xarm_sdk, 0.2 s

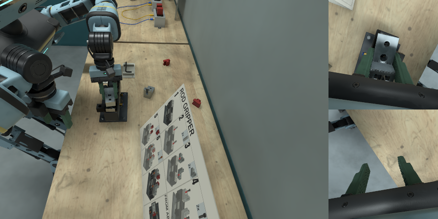R 357 -282 212, -1 0 -100, 99 -17 -1, 56. L 458 -86 136, 7 -25 -97, -97 -26 0, 36. Base. Camera 644 -619 694, 5 65 -75, 100 3 9
right.set_servo_cartesian([356.6, -282.1, 211.9, -179.4, 0.3, 80.2])
right.set_gripper_position(432)
left.set_servo_cartesian([458.0, -85.9, 136.4, -180.0, -15.1, -75.2])
left.set_gripper_position(277)
base.move(0.0, 0.0, 0.0)

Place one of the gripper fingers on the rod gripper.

right.set_servo_cartesian([356.5, -282.1, 211.9, -179.4, 0.3, 80.2])
left.set_servo_cartesian([458.1, -86.1, 131.6, -179.8, -15.0, -80.8])
left.set_gripper_position(199)
base.move(0.3, -0.2, 0.0)
